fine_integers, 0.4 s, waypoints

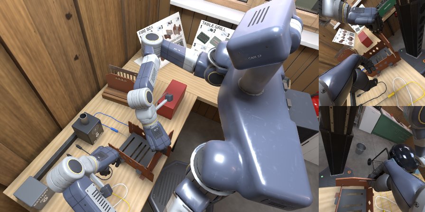R 230 72 1100, -4 -9 -100, -75 66 -3, 0, tips 14 44 123, 23 48 125, 5 49 124, -10 42 56, -21 41 51. L 386 204 1090, -1 0 -100, 31 95 0, 22, tips 15 -28 124, 24 -66 125, 6 -65 125, -10 -40 66, -22 -39 59. Base. Camera 210 400 1793, 9 -60 -80, -97 -25 8
23025,7162,110029,12580,-27993,1077,0,1440,4382,12348,2349,4840,12512,460,4901,12406,-963,4216,5633,-2143,4078,5096,38618,20429,108990,-4851,-30991,31,2208,1462,-2808,12413,2394,-6561,12504,593,-6472,12478,-990,-4044,6606,-2169,-3914,5927,0,0,0

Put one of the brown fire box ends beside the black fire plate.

23057,7160,107544,12589,-28007,1040,0,1742,6114,11621,2099,3849,12147,489,4209,12030,-976,4193,5623,-2090,4042,5131,38620,20431,109088,-4863,-30990,27,2169,1465,-2784,12404,2392,-6567,12502,591,-6478,12475,-994,-4061,6544,-2139,-3922,5885,-15,-6,0
